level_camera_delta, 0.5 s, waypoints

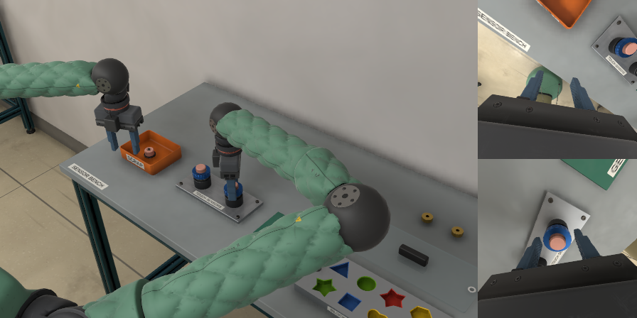R -73 980 1174, 0 100 0, -5 0 -100, 62. L -348 877 1234, 0 100 0, 95 0 -32, 52. Camera 1042, -4 60 80, 100 6 0

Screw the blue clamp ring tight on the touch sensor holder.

R500500500500372500500 L500500500500499499500
